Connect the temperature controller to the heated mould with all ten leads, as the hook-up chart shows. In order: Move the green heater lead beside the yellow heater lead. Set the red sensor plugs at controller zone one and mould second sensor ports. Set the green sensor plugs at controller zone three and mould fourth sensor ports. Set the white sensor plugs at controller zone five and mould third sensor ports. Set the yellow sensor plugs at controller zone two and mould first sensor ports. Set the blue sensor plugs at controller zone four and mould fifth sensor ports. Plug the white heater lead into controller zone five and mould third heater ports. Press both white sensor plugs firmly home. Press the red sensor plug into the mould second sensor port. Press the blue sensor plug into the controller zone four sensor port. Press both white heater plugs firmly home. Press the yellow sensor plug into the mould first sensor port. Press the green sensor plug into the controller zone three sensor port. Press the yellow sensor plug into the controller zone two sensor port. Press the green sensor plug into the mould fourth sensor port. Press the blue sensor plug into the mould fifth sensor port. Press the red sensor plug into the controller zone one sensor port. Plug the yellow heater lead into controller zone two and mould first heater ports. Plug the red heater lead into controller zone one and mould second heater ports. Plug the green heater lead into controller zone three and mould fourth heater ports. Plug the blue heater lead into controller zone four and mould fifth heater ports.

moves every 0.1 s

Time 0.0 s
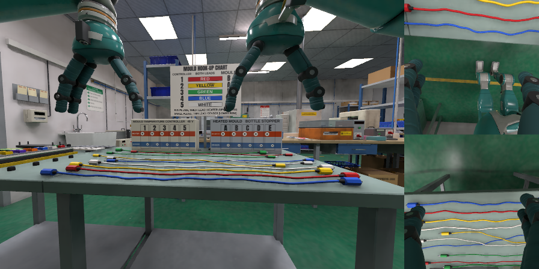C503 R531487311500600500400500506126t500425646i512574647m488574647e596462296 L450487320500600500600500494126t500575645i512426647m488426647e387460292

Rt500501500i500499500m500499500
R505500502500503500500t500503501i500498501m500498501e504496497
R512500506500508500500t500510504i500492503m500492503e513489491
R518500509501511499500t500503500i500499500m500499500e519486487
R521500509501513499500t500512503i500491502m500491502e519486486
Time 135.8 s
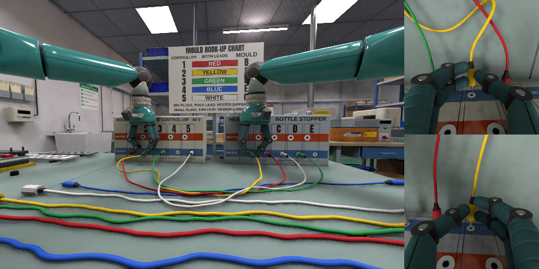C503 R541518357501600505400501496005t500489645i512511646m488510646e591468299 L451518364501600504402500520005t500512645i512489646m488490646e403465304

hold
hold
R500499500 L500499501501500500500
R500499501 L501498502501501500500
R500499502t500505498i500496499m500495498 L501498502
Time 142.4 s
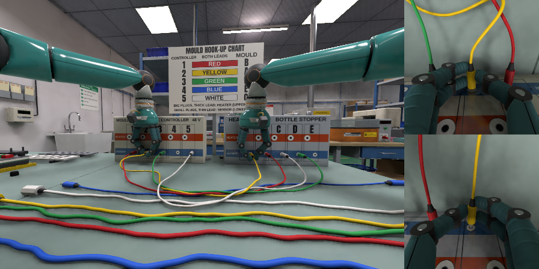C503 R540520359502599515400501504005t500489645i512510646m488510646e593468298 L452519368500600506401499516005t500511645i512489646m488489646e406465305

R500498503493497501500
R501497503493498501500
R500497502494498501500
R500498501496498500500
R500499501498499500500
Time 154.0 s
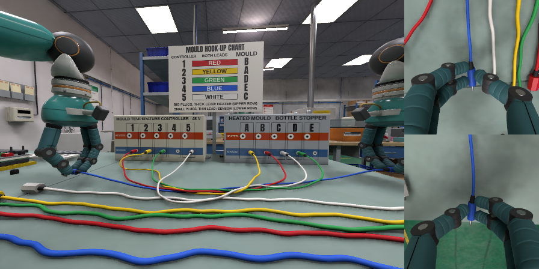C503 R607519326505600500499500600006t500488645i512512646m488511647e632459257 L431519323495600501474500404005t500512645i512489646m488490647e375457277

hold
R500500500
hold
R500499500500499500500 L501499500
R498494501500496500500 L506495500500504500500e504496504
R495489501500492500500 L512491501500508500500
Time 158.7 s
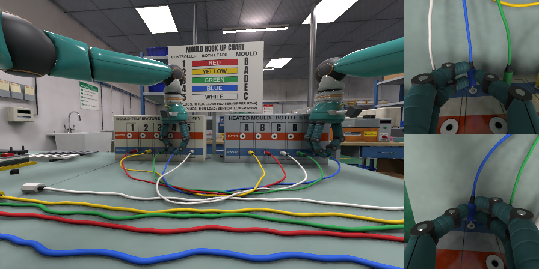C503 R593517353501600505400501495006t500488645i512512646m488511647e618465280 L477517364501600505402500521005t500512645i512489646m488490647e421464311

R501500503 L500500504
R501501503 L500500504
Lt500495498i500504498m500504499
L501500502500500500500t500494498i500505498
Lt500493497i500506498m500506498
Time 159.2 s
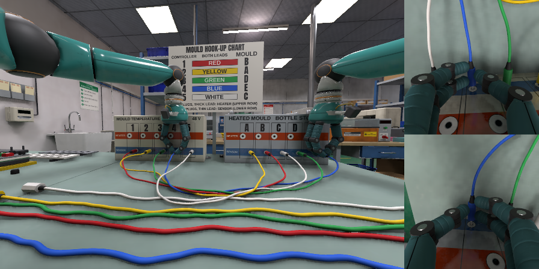C503 R593517354501600505400501495006t500489645i512512646m488511647e617465281 L478517365501600505402500521005t500512646i512489646m488490647e422464312

Lt500492496i500507497
R500500501m500494497 Lt500491496i500508497m500507497
R500500502499501501500t500506498i500495498 L500501502t500490496m500508497
R499500503499502501500 L501502502
R500501504t500507497i500494498m500493497 L501502503i500509496
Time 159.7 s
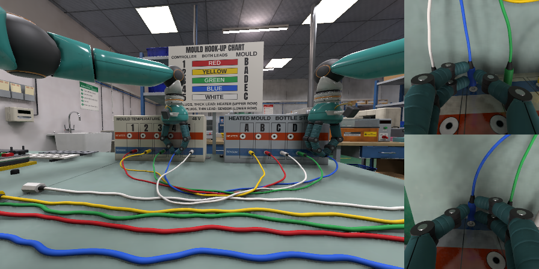C503 R593517355500600504400500497006t500489645i512512646m488511646e617465282 L478517365501600505402500521004t500511645i512489646m488490647e422464312

R500501504t500508497 L500501505
R500500505t500509496i500493497m500492497 L500501506
R500500505 L500501505
R500501505 L500502506
R501501505 L500502507
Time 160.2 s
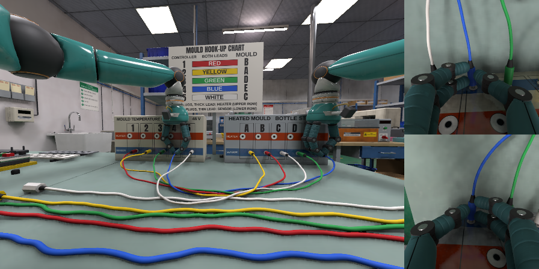C503 R593517356500600504400500497005t500489645i512512646m488511646e615466283 L478517366501600505402500521004t500511645i512489646m488490647e424465312

hold
L500502506501500500500
hold
R500501504
hold
Ri500492497
R500501505t500509496m500491496 L500502506
L500502507t500489495m500508496
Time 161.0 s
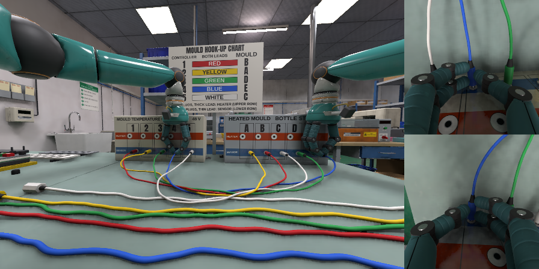C503 R593517357500600504400500497005t500489645i512512646m488511646e615466284 L478517366501600505402500521004t500511645i512489646m488490647e424465312

R500501506
L500502508
Lm500508497
L501502507501500500500
hold
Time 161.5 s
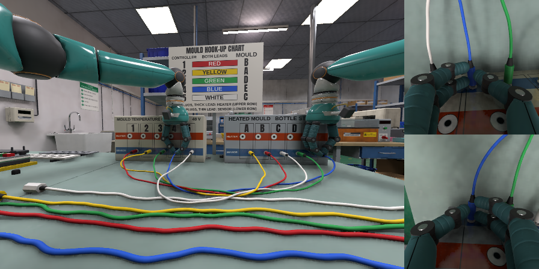C503 R593517357500600504400500497005t500489645i512512646m488510646e615466284 L478517367501600504402500521004t500511645i512489646m488490646e425465313

hold
L500503506502500500500
L500503505504500500500
L500502505505500499500
L500502505504499499500
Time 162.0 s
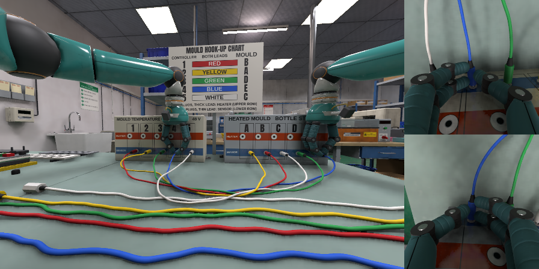C503 R593517357500600504400500497005t500489645i512512646m488510646e615466284 L478517367501600509402499522004t500511645i512489646m488490646e423465312

hold
L500502506502500500500
hold
hold
L499503506501501500500
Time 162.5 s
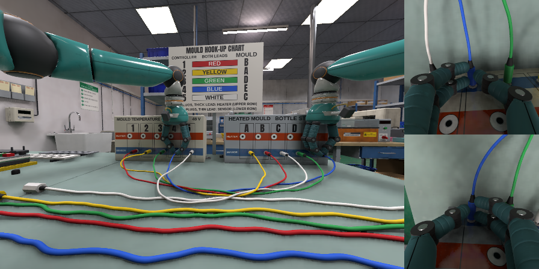C503 R593517357500600504400500497005t500489645i512512646m488510646e615466284 L478517367501599510402499522004t500511645i512489646m488490646e422465312

L499503506501502500500
L499503507
L499503508500501500500
hold
hold
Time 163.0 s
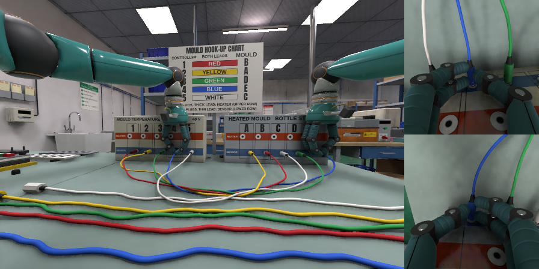C503 R593517357500600504400500497005t500489645i512512646m488510646e615466284 L478517367501600509403499525004t500510645i512488646m488490646e422465312

R499501504t500508497m500493498 L499503505t500492497i500509497m500507498
R499502502t500506498i500494498m500495498 L499502503t500495498i500507498m500505498
Rt500504499i500496499m500496499 Lt500496498i500506498m500504498
Rt500503499i500497499m500497499 Lt500497499i500505499m500503499
Rt500503499 Lt500498499
Rt500502499i500497499m500498499 Li500504499
Ri500498499 Lt500499500i500503499m500502500
R500501502t500501499 L499503503
R500501501m500499500 L499503502m500502499
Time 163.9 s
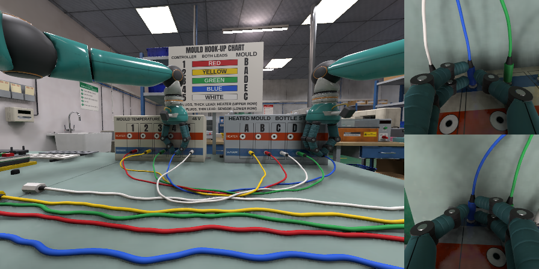C503 R593517357500600504400500497007t500488645i512512646m488511646e615466283 L478517366501599510403499524006t500512645i512488646m488490647e421465312

R500501500 L499503501
Rt500502500
Li500502499
Ri500499500
hold
hold
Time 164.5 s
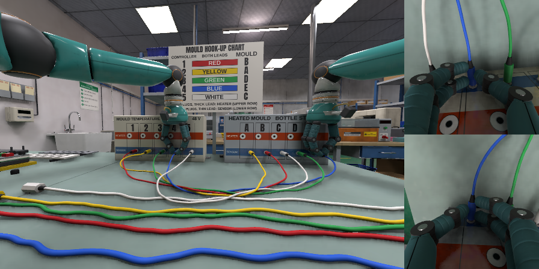C503 R593517356500600504400500497007t500488646i512513646m488511647e615466283 L478517366501599510403499524006t500512645i512488646m488490647e421465311

R500501500t500501500m500499500 Lt500499500i500501500m500501500
Rt500499500i500499500m500499500 Lt500501500i500501500m500501500
Rt500498500i500501500m500502500 Lt500502500i500498500m500498500
Rt500497500i500503500m500503500 Lt500503500i500497500m500497500
Rt500496500i500505500m500505500 Lt500504500i500496500m500496500
Rt500496500 Lt500505500i500495500m500494500
Rt500497500i500502500m500504500 Li500495500
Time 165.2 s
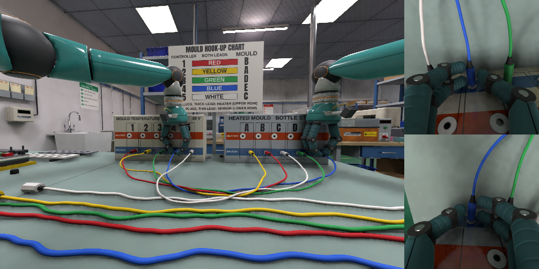C503 R593517356500600504400500497015t500484646i512517646m488515647e616466283 L477518366501599510403499524015t500516645i512484646m488485647e421465311

Rt500498500 Li500497500m500497500
Li500501501
hold
Li500502500
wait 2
R500496499 L500496499
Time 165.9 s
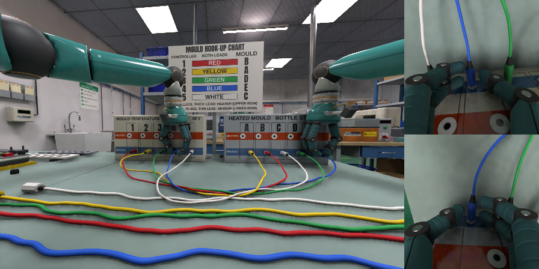C503 R593517356500600504400500497019t500482646i512517646m488518647e616466283 L477518366501599510403499524019t500519645i512483646m488483647e421465311

R499492498 L499492498
R498490496 L499489497
R498489495 L500489495
R499488493500502500500 L500488493500498500500e497490498
R500488489500504500500 L500487490500496500500
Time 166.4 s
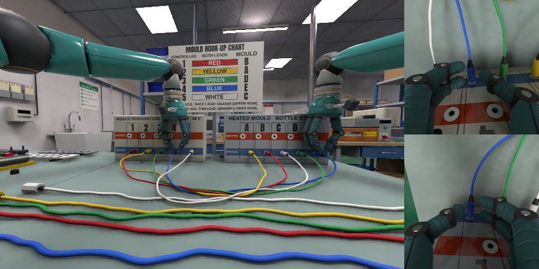C503 R592512354500600504400500498019t500482646i512517646m488518647e617463281 L477513364501599510403498523019t500519645i512483646m488483647e419462310

R499488484500508500500 L499487484500492500500
R498490480500513500500 L498491479500487500500
R498492480500515500500 L496493480500485499500
R500497481500514500500t500499500i500501500 L492496482500485499500t500501500i500499500m500499500
R501499482500514499500 L488499484499485500500
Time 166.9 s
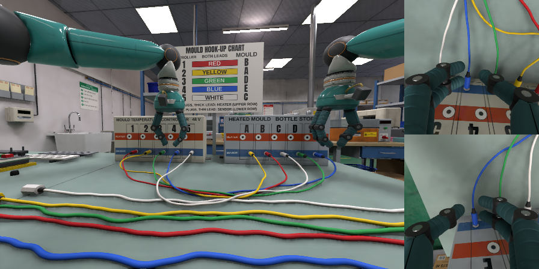C503 R592508344501600505402500520019t500481646i512517646m488518647e622461274 L475508354499599511400499501019t500519645i512483646m488482647e413460308

R501499483500515499500m500501500 L485500484499485500500t500501500i500498500
R502499484500515500500t500499500i500501500 L481500485499485500500i500499500
R503499484500515500500t500499500i500502500m500502500 L477500485499485500500t500501500i500499500m500499500
R503498484500515500500i500501500m500501500 L475499485500484500500i500499500
R503498484500515500500t500499500i500501500m500501500 L474499486500484500500t500501500m500499500e476495486
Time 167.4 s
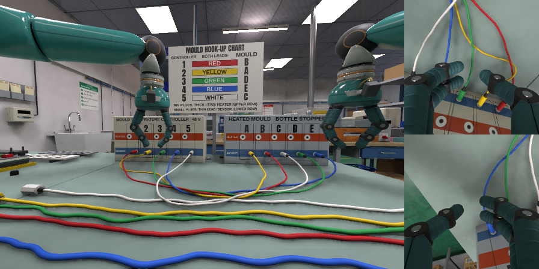C503 R593507335504600505411501546022t500480646i512519647m488519647e627459267 L464508346496599510404499472022t500520646i512481646m488481647e402459303

R503499484500516500500 L474498486500484499500t500501500i500499500m500499500e477493484
R504500484500516500500 L475497486499484499500
R503500483500516500500 L477499485499483500500
R503500483500516500500 L478501484499483500500
R503501482500517500500 L479501484500483500500
